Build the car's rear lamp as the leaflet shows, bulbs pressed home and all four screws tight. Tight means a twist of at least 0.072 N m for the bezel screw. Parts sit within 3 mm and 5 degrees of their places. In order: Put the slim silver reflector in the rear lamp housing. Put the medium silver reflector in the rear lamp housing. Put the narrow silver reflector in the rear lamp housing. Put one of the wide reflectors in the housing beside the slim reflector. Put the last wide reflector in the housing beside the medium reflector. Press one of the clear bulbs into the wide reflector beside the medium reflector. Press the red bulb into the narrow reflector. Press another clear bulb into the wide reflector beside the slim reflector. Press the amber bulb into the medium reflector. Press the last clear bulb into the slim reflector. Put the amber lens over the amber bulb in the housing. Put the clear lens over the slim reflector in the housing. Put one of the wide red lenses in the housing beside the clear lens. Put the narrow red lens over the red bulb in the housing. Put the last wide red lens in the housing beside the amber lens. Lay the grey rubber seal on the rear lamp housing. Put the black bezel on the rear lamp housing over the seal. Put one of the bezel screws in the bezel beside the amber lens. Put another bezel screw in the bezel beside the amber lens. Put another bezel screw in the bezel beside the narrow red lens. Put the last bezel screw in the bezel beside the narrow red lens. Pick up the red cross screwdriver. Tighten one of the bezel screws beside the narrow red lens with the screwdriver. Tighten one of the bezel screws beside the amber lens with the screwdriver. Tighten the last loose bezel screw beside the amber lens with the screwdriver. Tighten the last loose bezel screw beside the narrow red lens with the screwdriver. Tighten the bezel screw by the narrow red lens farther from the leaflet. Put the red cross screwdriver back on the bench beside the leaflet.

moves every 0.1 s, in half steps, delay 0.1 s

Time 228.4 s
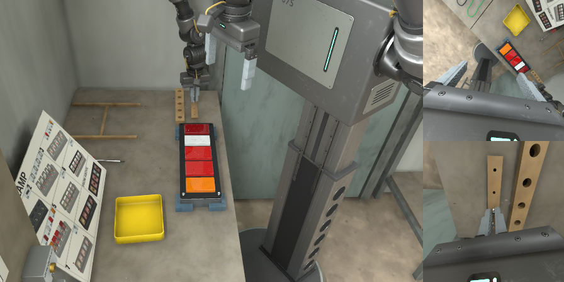C542 R504738578500600500405500468008e481609579 L523612425500600500440500580110e557519376

R498438498
R501448492500498500500
R498462477500492500500
R492476462498488500500
R489488445498484500500
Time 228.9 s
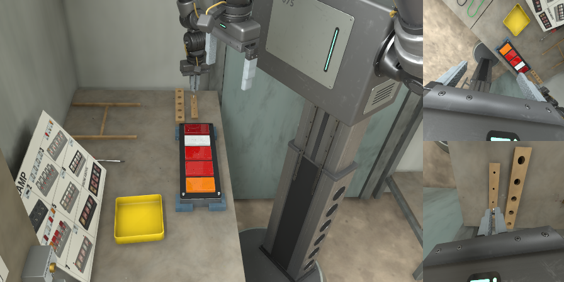C542 R503723575500600500407500464008e483593583 L523612425500600500440500580110e557519376

R489496433500480500500
R487502417500474500500
R484502402500472500500
R482502398500470500500
R482502398500470500500
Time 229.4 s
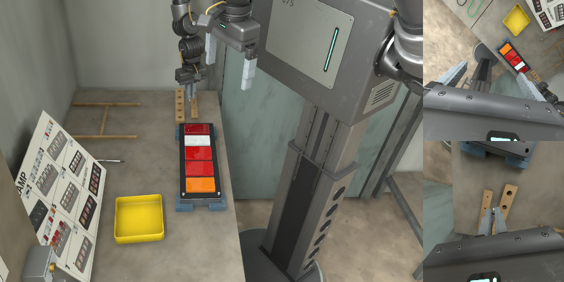C542 R500722557500600500415500447008e481596581 L523612425500600500440500580110e557519376

R482500410500472500500
R481500418500476500500
R484500437500482500500
R490504452500486500500
R493512466500490500500
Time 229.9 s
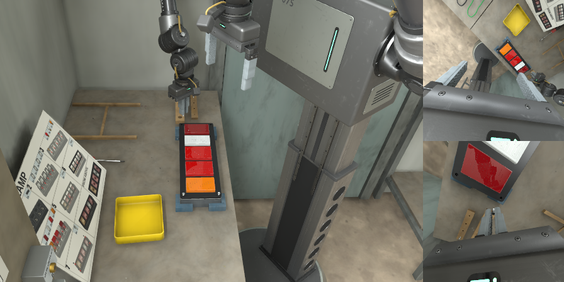C542 R495722534500600500430500429008e475605575 L523612425500600500440500580110e557519376

R496518477500494500500
R498516489500496500500
R500510498
R502504500
hold
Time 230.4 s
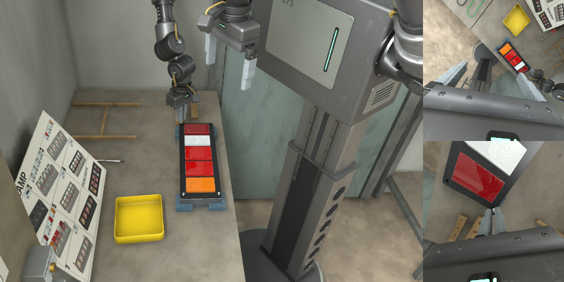C542 R493726528500600500434500425008e473611571 L523612425500600500440500580110e557519376

hold
hold
R500500500
hold
hold
R502500498
R505502495
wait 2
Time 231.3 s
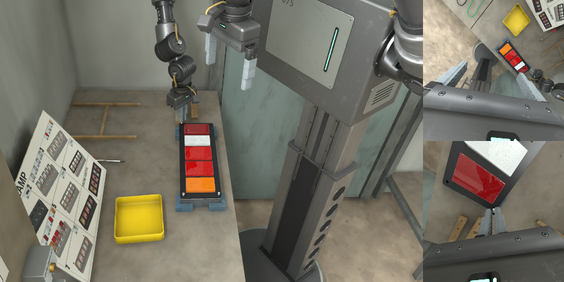C542 R494726528500600500434500425008e473612571 L523612425500600500440500580110e557519376

hold
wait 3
R500504500
R500506500
R502506500
R500506500
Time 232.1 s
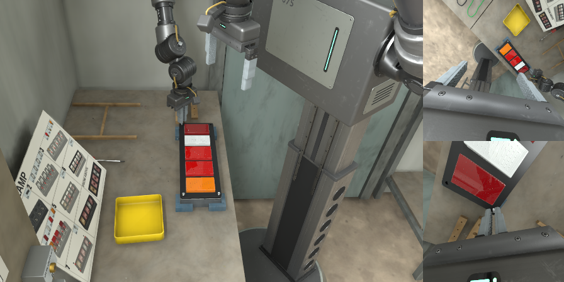C542 R494727528500600500434500425008e473612571 L523612425500600500440500580110e557519376

R500506500
R500508500
R500510500
R500510500
R500508500
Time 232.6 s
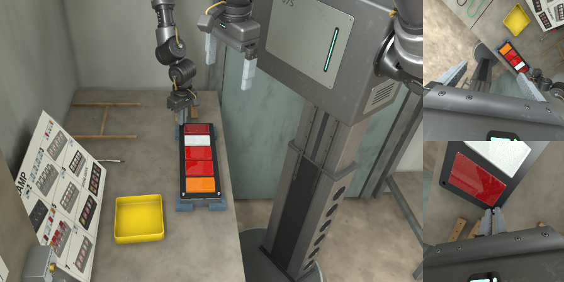C542 R494730528500600500434500425008e473614570 L523612425500600500440500580110e557519376

R500506500
hold
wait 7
R502498500500500500514
R502498500500500500507
hold
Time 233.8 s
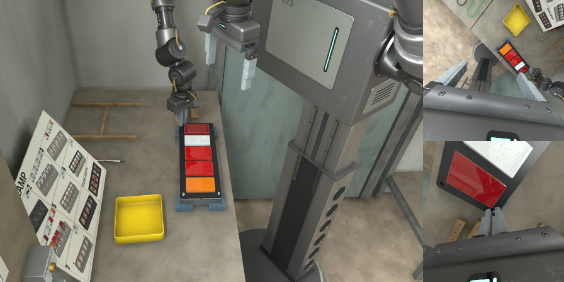C542 R494731528500600499434500425008e473615570 L523612425500600500440500580110e557519376

hold
hold
hold
R498498500
R500486500
R502474502500502500500
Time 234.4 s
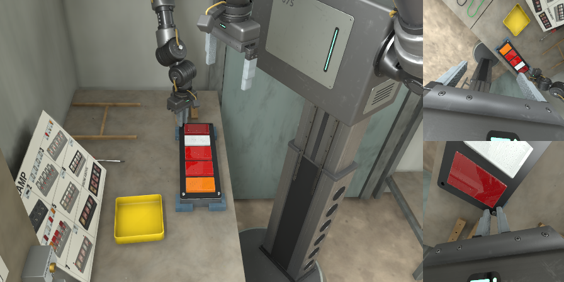C542 R494731528500600500434500425015e473614570 L523612425500600500440500580110e557519376

R503470517502508500500
R507472534500514500504
R510482552500518500500
R511494567500524500500
R513500583500530500500
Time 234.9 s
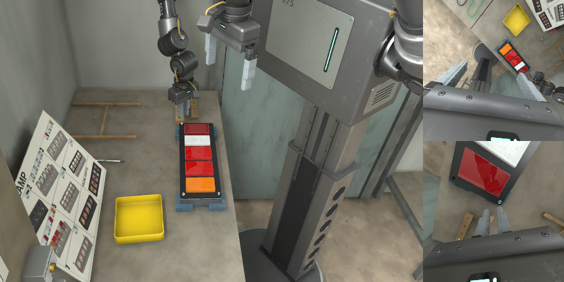C542 R495724535500600500428500431019e475606575 L523612425500600500440500580110e557519376

R515498594500534500500
R514496600500536500500
R512498601500538500500
R512500603500540500500
R512500601500538500504
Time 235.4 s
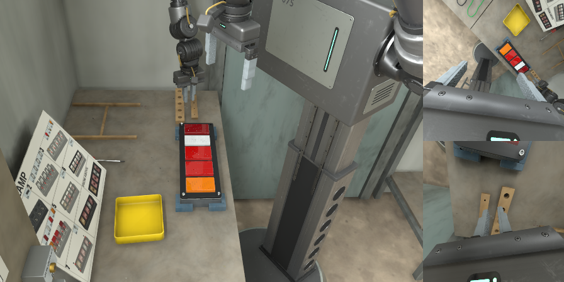C542 R499724559500600500410500457019e481596581 L523612425500600500440500580110e557519376

R511500597500534500500
R510500587500532502500
R510504573500526500500
R509512556500520500500
R506522535500512500500
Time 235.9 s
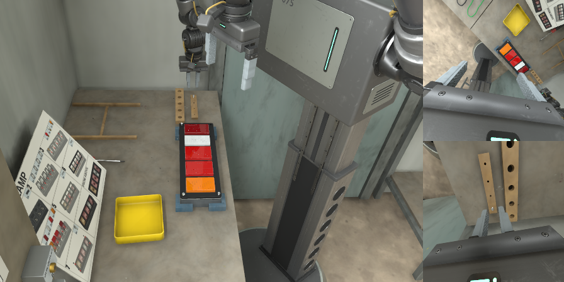C542 R502724584500600500401500487023e483595583 L523612426500600500440500580110e557519376

R505530517500506500500
R501524506500504500503
R500514502502502500500
R500506500502500500496
hold
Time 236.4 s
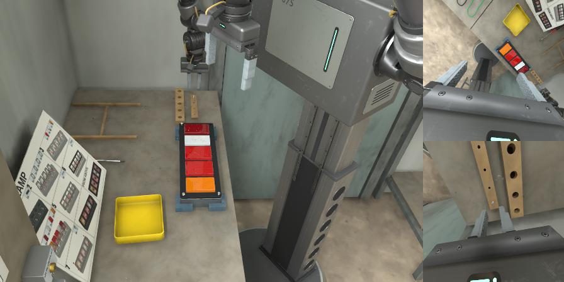C542 R503730589500600500400500494026e483601582 L523612426500600500440500580110e557519376

hold
hold
hold
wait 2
R500508498
R501520496
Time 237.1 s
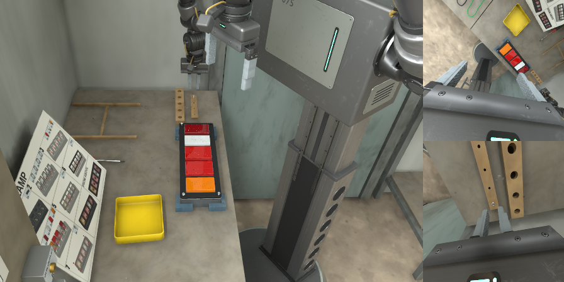C542 R503730589500600500400500493021e483601582 L523612425500600500440500580110e557519376

R501532496
R501538496
R501534496
R500524498
R500514500
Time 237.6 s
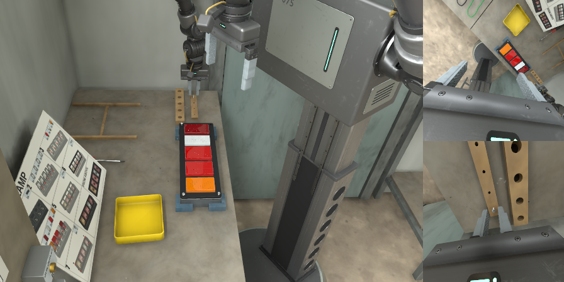C542 R503738588500600500400500493021e483609580 L523612425500600500440500580110e557519376

R502508500
hold
R500502500
R500500500500500500479
hold
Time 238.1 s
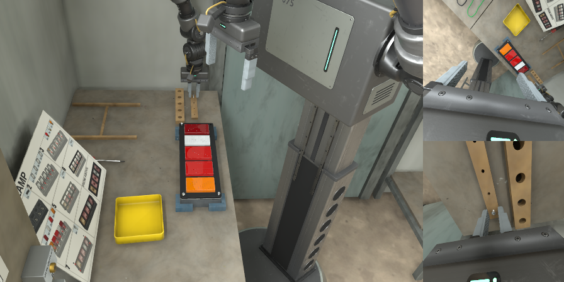C542 R503741588500600500400500493021e483612580 L523612425500600500440500580110e557519376

R500500500
hold
hold
hold
R500486500
R500470498
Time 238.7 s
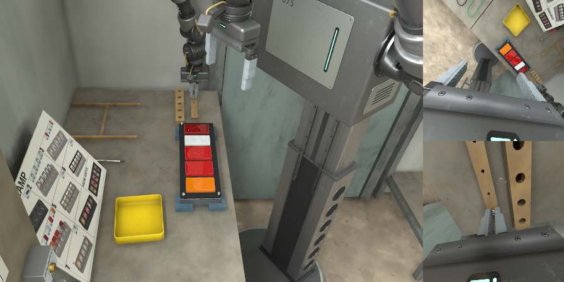C542 R503741588500600500400500493008e483612580 L523612425500600500440500580110e557519376

R500450500
R502438498
R503436496
R504444490500502500500
R508460477500508500500
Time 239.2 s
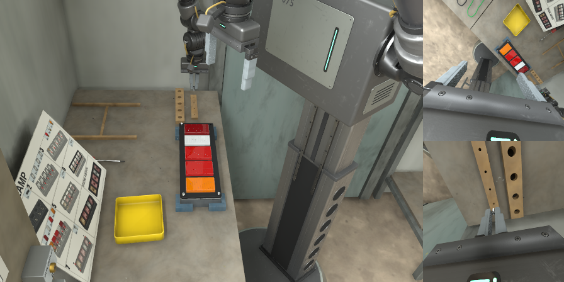C542 R503728588500600500400500493008e483599583 L523612425500600500440500580110e557519376

R512478461498516500500
R517488446498522500500
R519494434500526500500
R525498421500530500500
R529502411500534500500
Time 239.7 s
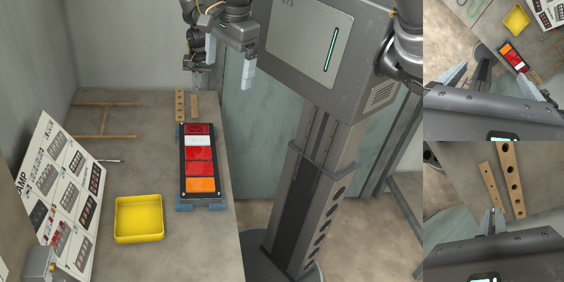C542 R507721576500600500400500509008e483593583 L523612426500600500440500580110e557519376

R532502406500536500500
R532502404500538500500
R529502407500538500500
R527500407498536500500e489554478
R526498415498532500500
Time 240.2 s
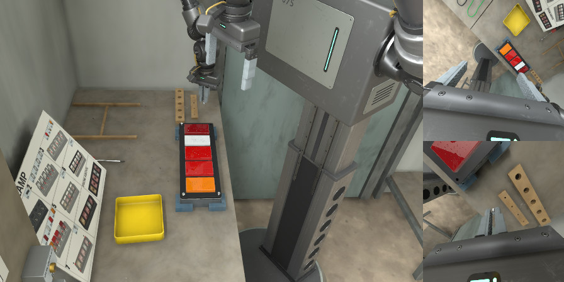C542 R514722552500600500409500542008e482603581 L523612425500600500440500580110e557519376

R524498425500528500500
R523500445500522498500
R517504456500518500500
R511514469500514500500
R507520479500508500500
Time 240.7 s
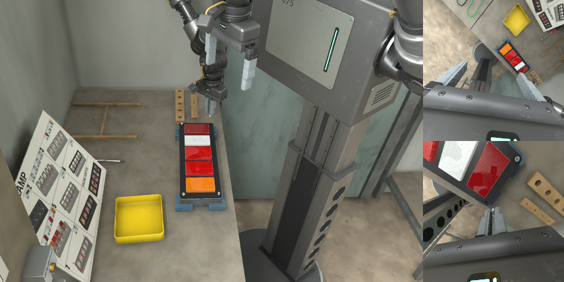C542 R520722534500600500422500563008e479616575 L523612425500600500440500580110e557519376

R504520488500504500500
R501514496
hold
hold
hold
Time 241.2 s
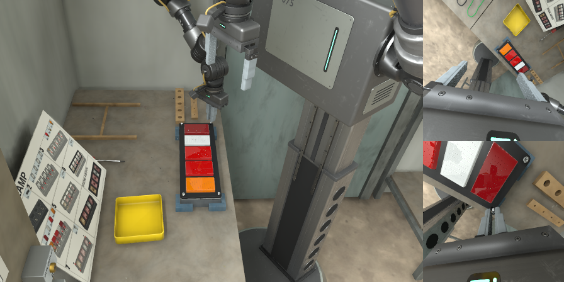C542 R521726531500600500425500566008e479621573 L523612425500600500440500580110e557519376

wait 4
R502502498
R501504496
R501504494
R501504496
R500504498
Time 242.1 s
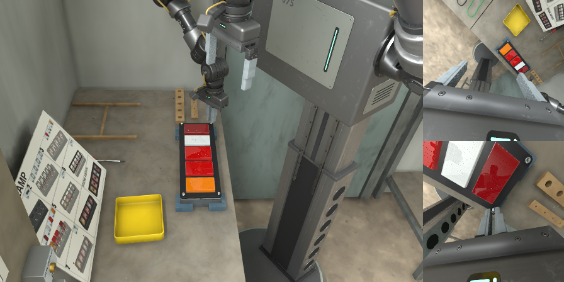C542 R521727530500600500425500566008e479622572 L523612425500600500440500580110e557519376

R500506500
R500506500
R502508500
R502508500
R500508500
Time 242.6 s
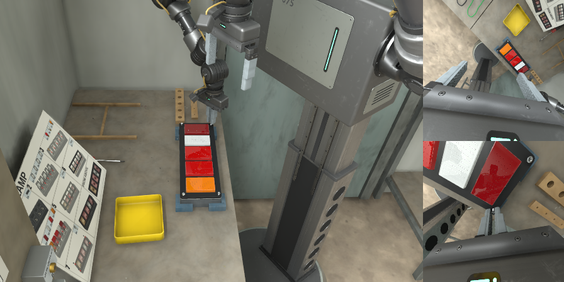C542 R521729530500600500425500566008e479623571 L523612425500600500440500580110e557519376

R500508500
R500510498
hold
R500502500
R502500500
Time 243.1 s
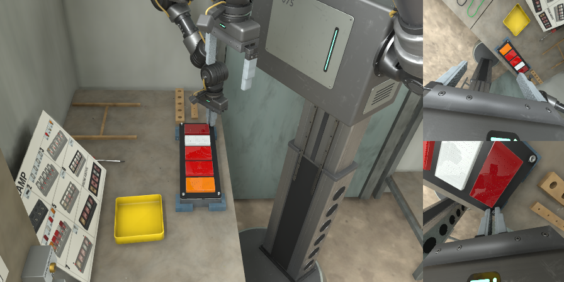C542 R521731530500600500425500566008e479625571 L523612425500600500440500580110e557519376

hold
hold
R502500500500500500514
R502500500500500500507
hold
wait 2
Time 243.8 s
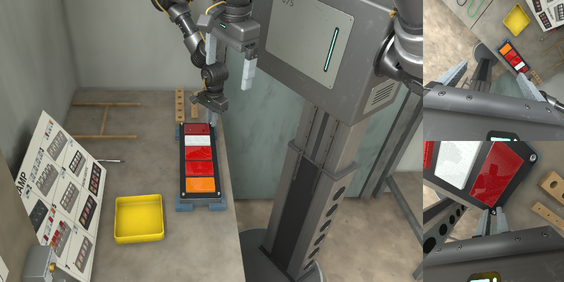C542 R521731530500600500425500566015e479625571 L523612425500600500440500580110e557519376

hold
R498492498
R498478498
R489470494500504502504
R474470488499506506500
R457478479499510508500
R446490473498514510500
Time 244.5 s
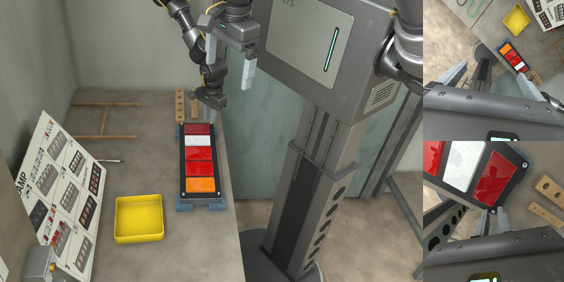C542 R518725528498600499426499567019e478621572 L523612425500600500440500580110e557519376

R429500466498518514500e479496480
R411504459497522518500e470498471
R401504451497524520504e471502469
R397502449495524519500e475504470
R395500450495526519507e475504470
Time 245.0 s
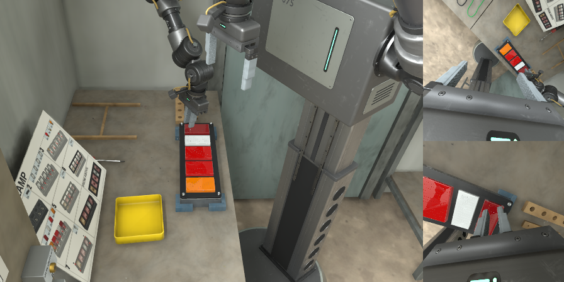C542 R497725519484599499440491580019e472619567 L523612425500600500440500580110e557519376

R397498451493526519500e477504468
R395498450491526521500e477504468
R395498448491524521500
R397498449491524521505
R401500449489524520500
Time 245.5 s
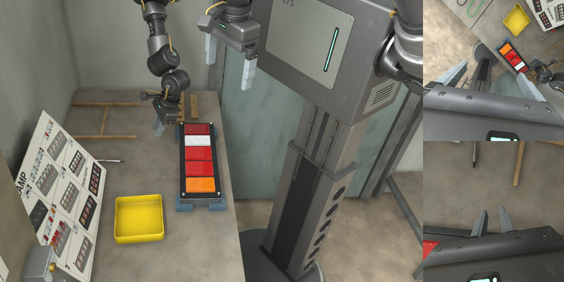C542 R469725506466594497462489592026e466620559 L523613425500600500440500580110e557519376

R401502451489524520503
R399500451487522520500e485514465
R404498454487520520500e487512467
R415498460487518516500e491512470
R434498467490514513503e494512477
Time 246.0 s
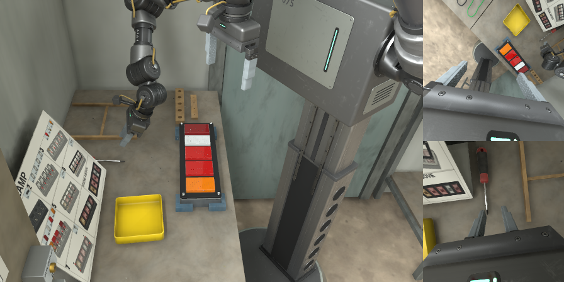C542 R442725493448586497484495599034e462624550 L523612425500600500440500580110e557519376

R451496478492510511500e495508483
R472498487495506507500
R483498493497504504500
R493498495
hold
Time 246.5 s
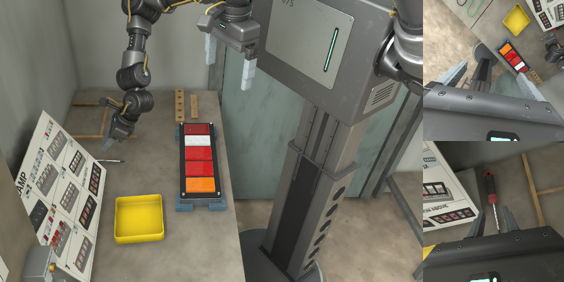C542 R430724488442581496494500600037e461626545 L523612425500600500440500580110e557519376

hold
hold
R500500500
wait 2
R494510499
R486524498
R476538496
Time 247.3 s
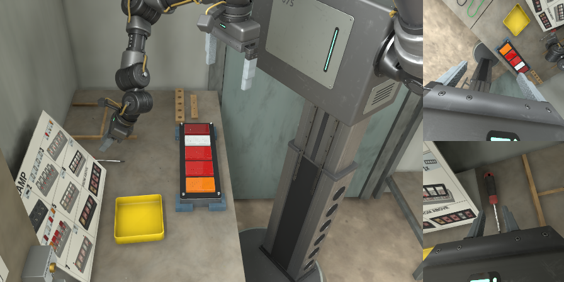C542 R429725488441581496494500600037e461627545 L523612425500600500440500580110e557519376

R468550497
R464554496
R464550496e501524468
R474538498e501518472
R482526499e501514482
